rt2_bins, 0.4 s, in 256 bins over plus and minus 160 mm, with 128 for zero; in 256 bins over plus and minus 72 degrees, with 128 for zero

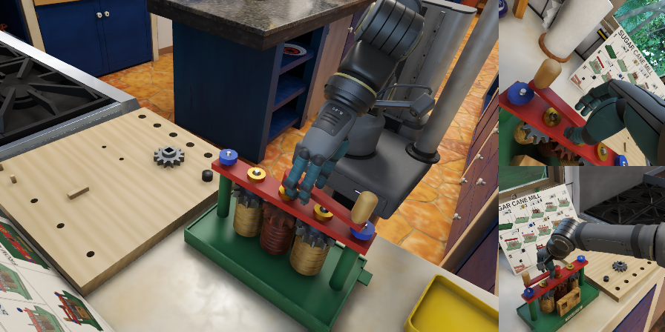R 515 126 181, 0 0 -100, 100 -2 0, 30, tips 13 17 104, 18 60 105, 3 60 105. Base. Camera 846 267 471, -63 -48 -61, -67 74 11

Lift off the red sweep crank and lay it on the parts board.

0 128 128 128 128 128 128 205 128 131 128 128 123 128 128 123 128 128 128 128
